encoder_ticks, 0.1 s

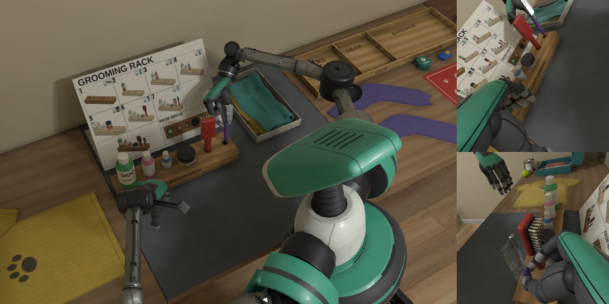R joints 97 64 -87 74 144 -89 -30, 486 -277 135, -61 41 -68, 58 82 -3, 1, tips 15 35 124, 16 58 124, 7 45 63, -10 43 56, -22 42 51. L joints 116 60 -93 116 110 -59 -16, 467 99 163, 0 0 -100, -34 94 0, 75, tips 15 -2 124, 21 -92 126, 4 -92 126, -13 -92 122, -28 -94 107. Torso joints 175. Base. Camera -5 651 1272, 29 -57 -77, -87 -48 3
3155,2779,1056,2885,3690,1035,1707,1,15,35,124,16,58,124,7,45,63,-10,43,56,-22,42,51,3371,2727,986,3365,3295,1379,1865,75,15,-2,124,21,-92,126,4,-92,126,-13,-92,122,-28,-94,107,175,0,0,2048

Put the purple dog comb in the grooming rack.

3153,2780,1058,2888,3690,1041,1702,0,17,47,120,18,47,120,7,45,63,-10,44,56,-21,41,51,3371,2727,986,3365,3295,1379,1865,75,15,-2,124,21,-92,126,4,-92,126,-13,-93,122,-28,-94,108,175,0,0,2048
